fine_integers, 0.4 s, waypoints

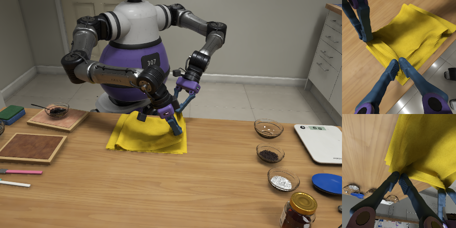R 673 -277 817, 23 34 -91, -83 56 0, 2. L 570 -187 818, 15 -68 -72, -98 -21 0, 1. Camera 1231 -802 1356, -64 56 -53, 65 76 2
67306,-27733,81727,-12955,24336,2765,161,57012,-18744,81785,19792,-15985,8000,142

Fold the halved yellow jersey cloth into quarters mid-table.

67462,-27597,81725,-12950,24331,2751,9,57207,-18634,81827,19792,-15987,8000,0
